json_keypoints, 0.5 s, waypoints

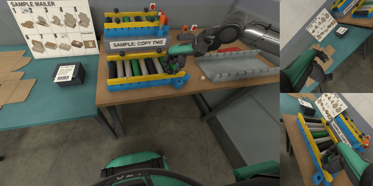R 463 -214 944, 0 0 -100, 82 57 0, 13, tips 13 27 125, 18 66 126, 7 44 69, -10 42 62, -22 41 56. L 274 559 1063, 1 0 -100, -98 19 -1, 46, tips 15 -16 124, 24 -78 126, 7 -77 125, -10 -40 66, -22 -39 59. Base. Head -10 45. Camera 152 -14 1243, 57 -12 -82, -17 -98 3
{"right": {"points": [463.0, -215.0, 1064.3, 449.0, -223.9, 944.3, 476.0, -205.0, 944.3], "thumb": [12.7, 27.4, 124.5], "index": [18.3, 66.1, 125.6], "middle": [6.7, 44.5, 69.1], "ring": [-9.7, 41.9, 62.0], "little": [-21.8, 41.0, 55.7]}, "left": {"points": [273.1, 559.5, 1182.8, 241.7, 565.6, 1062.5, 306.5, 552.8, 1063.1], "thumb": [15.2, -16.3, 124.3], "index": [24.4, -77.7, 125.8], "middle": [6.5, -77.0, 125.1], "ring": [-9.7, -40.0, 66.0], "little": [-21.6, -38.7, 59.3]}, "base": [0.0, 0.0, 0.000], "head": [-0.174, 0.784]}

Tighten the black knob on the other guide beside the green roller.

{"right": {"points": [462.5, -215.2, 1064.9, 445.9, -226.0, 944.9, 478.2, -203.3, 944.9], "thumb": [14.9, 22.9, 124.6], "index": [17.0, 70.5, 125.5], "middle": [6.6, 44.5, 68.3], "ring": [-9.8, 41.9, 61.6], "little": [-21.6, 40.9, 55.3]}, "left": {"points": [272.6, 559.5, 1182.9, 241.4, 565.6, 1062.6, 305.9, 552.8, 1063.2], "thumb": [15.4, -16.9, 124.3], "index": [24.4, -77.8, 125.8], "middle": [6.5, -76.9, 125.1], "ring": [-9.7, -40.0, 65.9], "little": [-21.3, -38.8, 58.6]}, "base": [-0.3, 0.3, 0.000], "head": [-0.177, 0.784]}
